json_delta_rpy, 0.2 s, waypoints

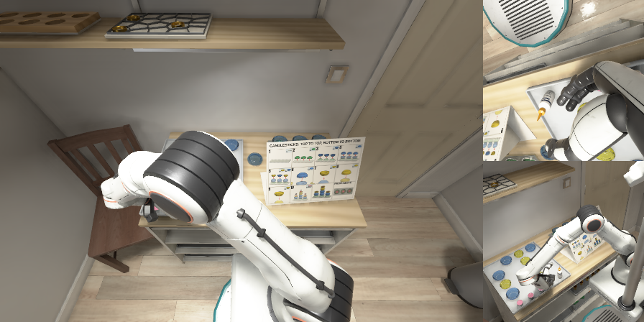R 392 302 152, 50 -83 -24, -18 17 -97, 65, tips 21 23 177, 33 109 178, 9 110 178, -14 57 94, -30 56 85. Base. Head 0 50. Camera 17 159 828, 64 0 -77, 0 -100 0

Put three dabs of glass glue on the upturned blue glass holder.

{"arm": {"position": {"x": -7.9, "y": 2.2, "z": -2.9}, "rotation": {"roll": -2.3, "pitch": 4.7, "yaw": 6.4}, "grip": 0.47, "thumb": {"thumb_x": 0.1, "thumb_y": -0.3, "thumb_z": 0.0}, "index": {"index_x": 0.0, "index_y": -0.3, "index_z": 0.5}, "middle": {"middle_x": 0.0, "middle_y": 0.1, "middle_z": 0.0}, "ring": {"ring_x": -0.1, "ring_y": -0.6, "ring_z": -0.4}, "little": {"little_x": 0.3, "little_y": 0.7, "little_z": -0.5}}, "base": {"forward": 0.1, "left": 0.0, "turn_left": 0.0}}
